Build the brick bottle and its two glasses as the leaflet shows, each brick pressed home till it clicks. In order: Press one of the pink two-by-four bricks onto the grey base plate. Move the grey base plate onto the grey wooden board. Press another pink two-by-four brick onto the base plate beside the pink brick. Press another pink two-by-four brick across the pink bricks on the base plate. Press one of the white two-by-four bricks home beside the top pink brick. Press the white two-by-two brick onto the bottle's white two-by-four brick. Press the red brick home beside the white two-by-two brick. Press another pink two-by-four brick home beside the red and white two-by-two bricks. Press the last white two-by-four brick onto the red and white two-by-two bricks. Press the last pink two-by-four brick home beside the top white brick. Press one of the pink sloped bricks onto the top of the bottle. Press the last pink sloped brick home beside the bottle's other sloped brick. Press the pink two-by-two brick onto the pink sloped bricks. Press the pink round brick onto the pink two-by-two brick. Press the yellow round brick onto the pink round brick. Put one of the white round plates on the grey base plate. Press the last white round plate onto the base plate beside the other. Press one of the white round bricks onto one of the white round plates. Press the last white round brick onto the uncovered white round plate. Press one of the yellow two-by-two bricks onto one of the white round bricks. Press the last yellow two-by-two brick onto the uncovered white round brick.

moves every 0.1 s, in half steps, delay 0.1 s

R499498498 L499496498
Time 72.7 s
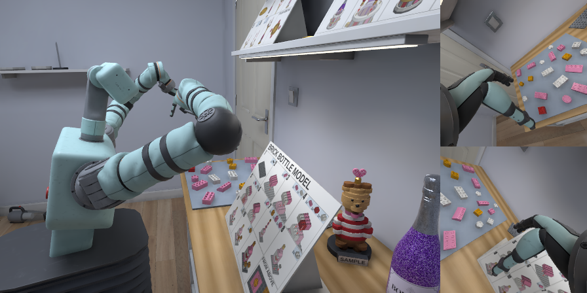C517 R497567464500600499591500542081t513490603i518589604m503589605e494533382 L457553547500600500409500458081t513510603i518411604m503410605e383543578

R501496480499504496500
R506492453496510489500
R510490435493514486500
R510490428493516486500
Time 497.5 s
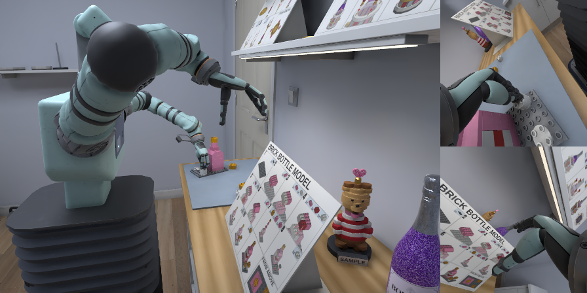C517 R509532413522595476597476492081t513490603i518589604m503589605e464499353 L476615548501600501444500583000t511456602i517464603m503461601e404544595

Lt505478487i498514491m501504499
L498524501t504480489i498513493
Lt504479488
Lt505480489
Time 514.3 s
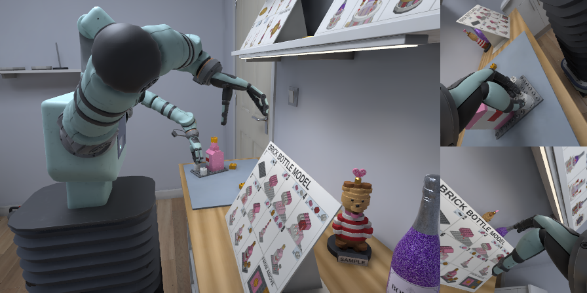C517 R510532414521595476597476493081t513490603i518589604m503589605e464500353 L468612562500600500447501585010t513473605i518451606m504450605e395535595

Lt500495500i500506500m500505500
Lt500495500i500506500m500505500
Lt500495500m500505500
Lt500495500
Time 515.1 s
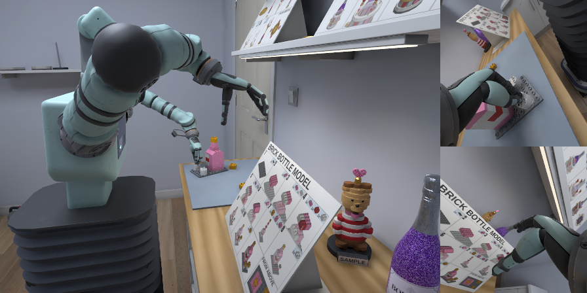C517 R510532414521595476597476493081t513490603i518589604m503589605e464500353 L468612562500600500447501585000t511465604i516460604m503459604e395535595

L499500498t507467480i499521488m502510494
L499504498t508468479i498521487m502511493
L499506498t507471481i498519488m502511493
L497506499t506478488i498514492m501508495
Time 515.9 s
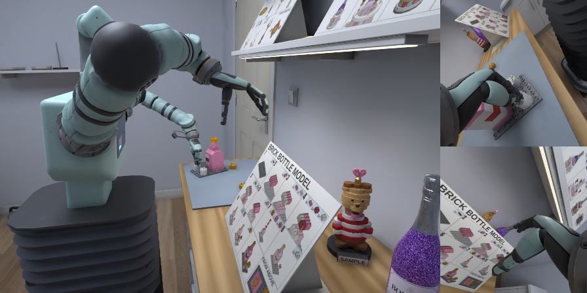C517 R510532414521595476597476492081t513490603i518589604m503589605e464499353 L468614561501600500447501585000t511460603i517463603m505460604e396536595

L498522501t507470480i498518488m500510494
L500524500t507470479
Lt507469479i497519488m501510494
Lt508468478i498519487
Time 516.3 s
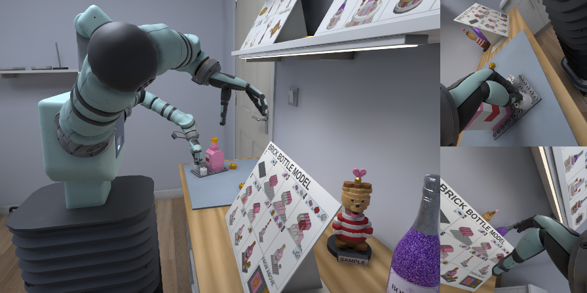C517 R510532414522595476597476492081t513490603i518589604m503589605e464499353 L468615561501600501447500585000t511460602i517464603m504461603e396536595

Lt508468477i497520487m501511494
Lt508468478m501510494
Lt508468477
Lt505482491i499509495m501505498
Lt505481490
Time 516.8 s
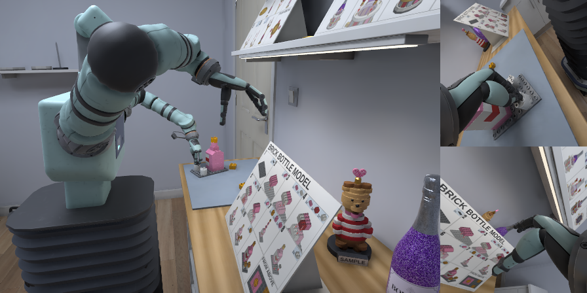C517 R510532414522595476597476492081t513490603i518589604m503589605e464499353 L468615561501600501447500585000t511460602i517465603m504461603e396536595

Lt505480489i498511494m500506497
Lt507467477i497521486m500511494
hold
Lt505483492i499508496m501504498
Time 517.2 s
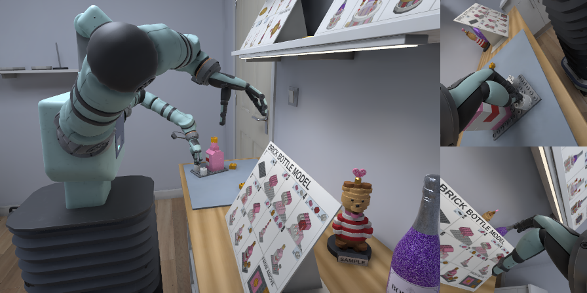C517 R510532413522595476597476492081t513490603i518589604m503589605e464499353 L468615561502600501447500585000t511460602i517465603m503462603e396536595

Lt504484492i499507496
L501524502t504483492
L502526499t507470481i498519488m501509495
L502528499t508468477i498521486m501511494
L502530499
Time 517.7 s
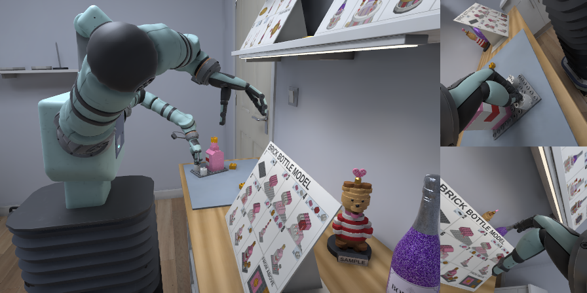C517 R509532414522595476597476492081t513490603i518589604m503589605e464499353 L468615561502600501447500585000t510459602i517465603m503461603e396536595

Lt508469479i498518488m501510494
hold
Lt507470480i498517489
Lm501509495
hold
Lt505483492i499508496m501504498
Lt505484492i499507496
Lt505483491
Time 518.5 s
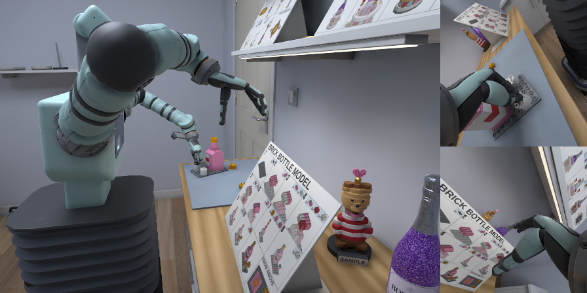C517 R509532414522595476597476492081t513490603i518589604m503589605e464499353 L468615561502600501447500585000t511460602i517464603m504461603e396536595

Lt505479489i498512493m500506497
Lt507468477i497520486m500511493
L502522499
L503510501m501510494
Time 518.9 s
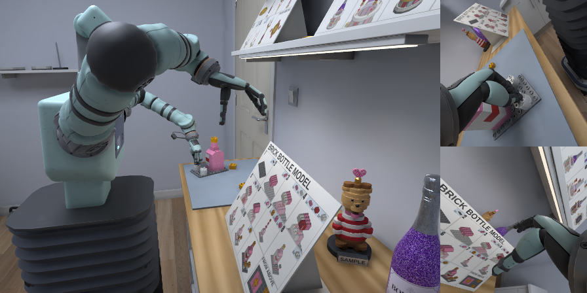C517 R509532413522595476597476492081t513490603i518589604m503589605e464499353 L468615561502600501447500585000t511459602i517466602m503461603e396536595

L502500499i497520486m501511494
L502492499499502503500
L500484500
L497480499t504485492i499506497m501506497
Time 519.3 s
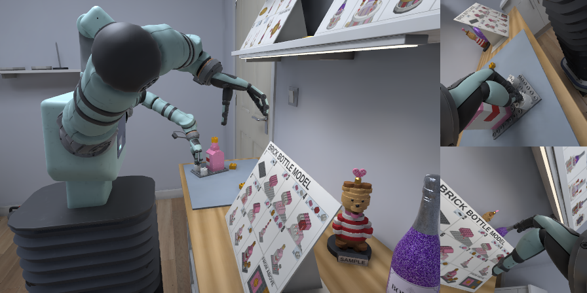C517 R511532414521595476597476492081t513490603i518589604m503589605e464499353 L469614562500600500447500585000t511457601i517468601m503460604e396535595

L495484498t504484491i499506496
Lt505480488i499509494m500508495
Lt507470479i498516489m500514492
hold
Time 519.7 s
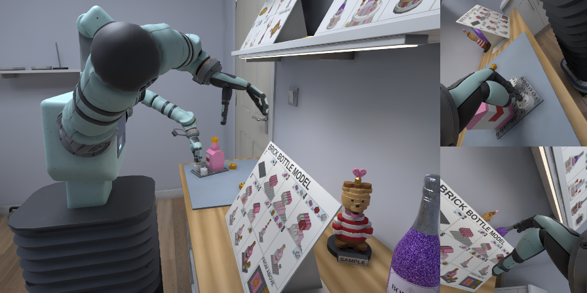C517 R510532414521595476597476492081t513490603i518589604m503589605e464499353 L468612561500600500447500585000t512458601i517468601m506458604e395534595

hold
Lm501513493
L497496497t506475482i498514490m501510494
L495488491t504492494i500499499m501498498
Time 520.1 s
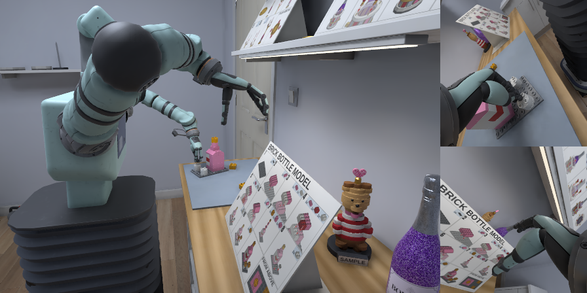C517 R510532414521595476597476493081t513490603i518589604m503589605e464499353 L468612561500600500447500585000t511455601i517467602m503460604e395534595

L493482488t501521503i502477504m500484501
L495484487t501534504i502466504m500475501
L498488490t501535506i501467505m500479502
L500494494i500474504m500484501
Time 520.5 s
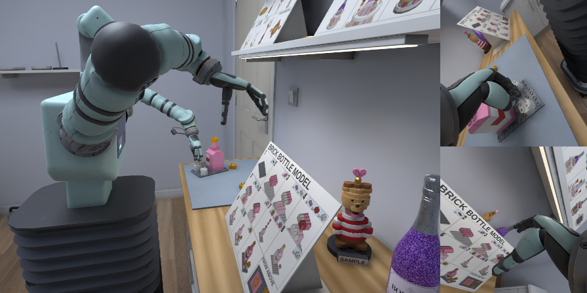C517 R510532414521595476597476492081t513490603i518589604m503589605e464499353 L467609559500600500448500585027t512479604i519440606m503438605e395532595

Li499491500
Lt500504500
hold
hold
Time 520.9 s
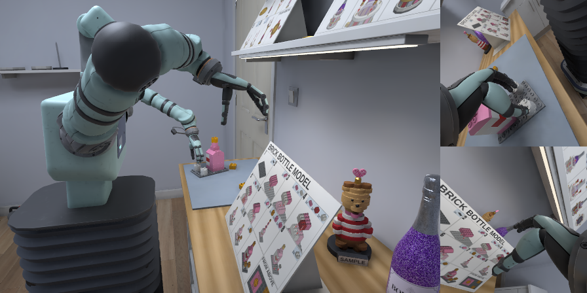C517 R510532414521595476597476492081t513490603i518589604m503589605e464499353 L468609559500600500447500585046t513490605i518432606m503431605e395532595

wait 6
L512496474
L527496452500498500500
L529498449500486500500
L524498453500474500500
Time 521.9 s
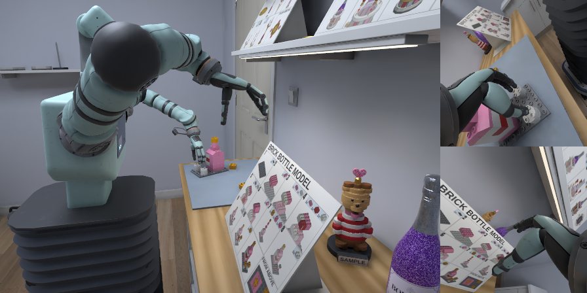C517 R510532414521595476597476492081t513490603i518589604m503589605e464499353 L471609553500600500446500584046t513490605i518432606m503431605e399536595

L521496458500468500500
L522496460501466497500
L522496460499466498500
L522496460500468500500
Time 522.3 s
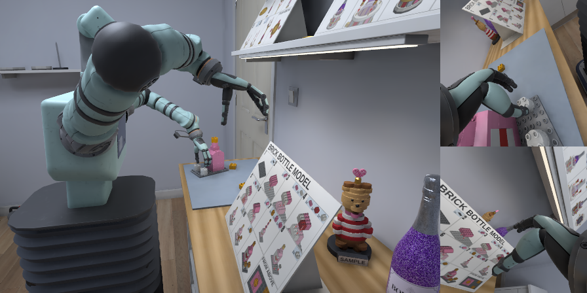C517 R510532414521595476597476492081t513490603i518589604m503589605e464499353 L476609545500600501429499571046t513490605i518432606m503431605e402538595

L526496461500468500500
L529498462499466498500
L530498464499466498500
L531498463500466500500
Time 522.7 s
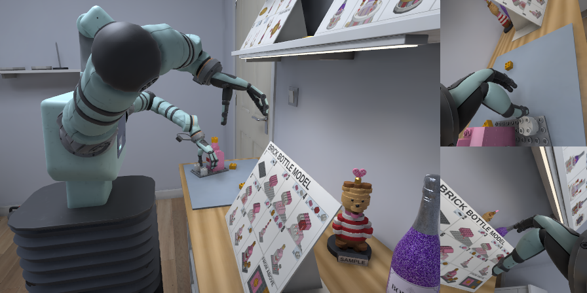C517 R511532414521595476597476492081t513490603i518589604m503589605e464499353 L483609535499600500413500549046t513490605i518432606m503431605e411547594

L533500467500466500500
L533498469499466498500
L534498471501466497500
L535500473502466499500
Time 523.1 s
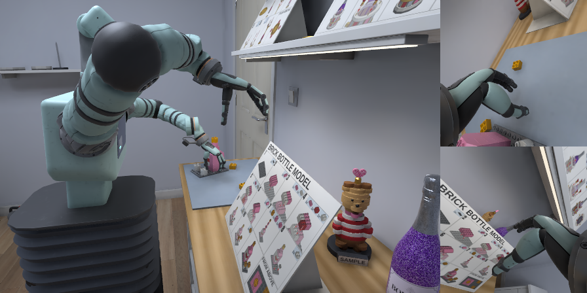C517 R510532414521595476597476492081t513490603i518589604m503589605e464499353 L491609528500600500403500525046t513490605i518432606m503431605e421557590

L535502473500468500500
L535500473500468500500
L537500474500466500500
L537502474501466497500
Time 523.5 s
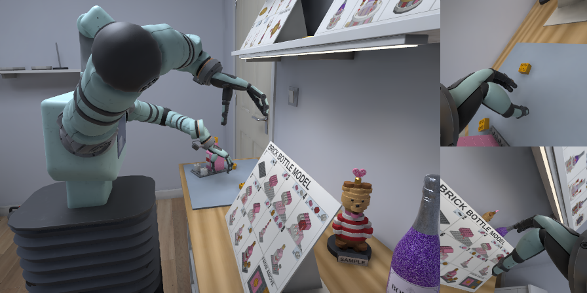C517 R511532414521595476597476492081t513490603i518589604m503589605e464499353 L499610522499600500400499499046t513490605i518432606m503431605e433564582

L538502476501468497500
L539502478500468500500e553516460
L539502478500468500500
L537502478502468499500
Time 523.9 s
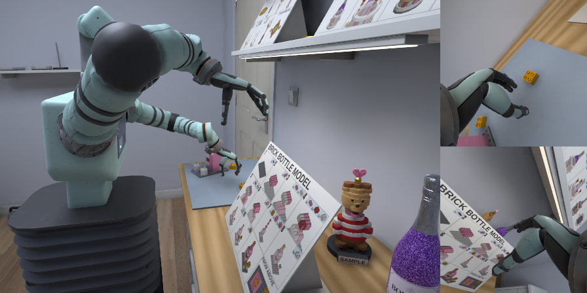C517 R510532414521595476597476492081t513490603i518589604m503589605e464500353 L508611517499600500403499474046t513490605i518432606m503431605e444569572

L539500478499466498500
L537502478499468498500
L533504480502480499500
L527502482502492499500
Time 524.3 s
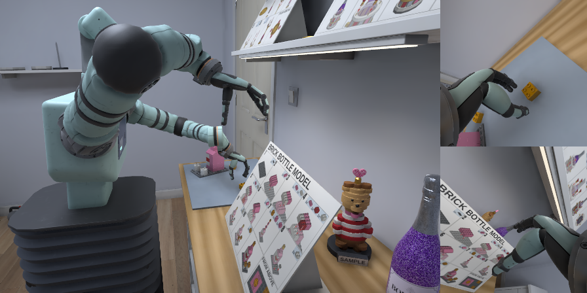C517 R511532414521595476597476492081t513490603i518589604m503589605e464500353 L517612512500600500412499452046t513490605i518432606m503431605e453571562

L515500488
hold
hold
hold
